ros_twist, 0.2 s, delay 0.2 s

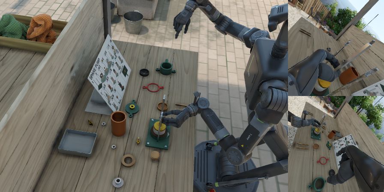R 446 -307 1102, 5 8 -100, 53 84 9, 53, tips 15 0 124, 15 93 125, 6 43 74, -10 40 66, -21 39 60. L 480 177 908, 99 0 -17, 0 -100 0, 10, tips 15 -34 124, 23 -58 125, 8 -59 125, -10 -43 56, -22 -41 51. Base. Camera 493 1127 2000, 7 -70 -71, -99 -15 6

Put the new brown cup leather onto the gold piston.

right_twist: {linear: {x: 0.000, y: 0.000, z: 0.000}, angular: {x: 0.00, y: 0.00, z: 0.00}}
right_gripper: {position: 0.053}
right_thumb: {thumb_x: 0.000, thumb_y: 0.000, thumb_z: 0.000}
right_index: {index_x: 0.000, index_y: 0.000, index_z: 0.000}
right_middle: {middle_x: 0.000, middle_y: 0.000, middle_z: 0.000}
right_ring: {ring_x: 0.000, ring_y: 0.000, ring_z: 0.000}
right_little: {little_x: 0.000, little_y: 0.000, little_z: 0.000}
left_twist: {linear: {x: 0.000, y: 0.000, z: 0.000}, angular: {x: 0.00, y: 0.00, z: 0.00}}
left_gripper: {position: 0.028}
left_thumb: {thumb_x: 0.000, thumb_y: 0.000, thumb_z: 0.000}
left_index: {index_x: 0.000, index_y: -0.007, index_z: -0.001}
left_middle: {middle_x: 0.000, middle_y: 0.000, middle_z: 0.000}
left_ring: {ring_x: 0.000, ring_y: 0.001, ring_z: 0.017}
left_little: {little_x: 0.005, little_y: 0.007, little_z: 0.020}
cmd_vel: {linear: {x: 0.000, y: 0.000}, angular: {z: 0.00}}
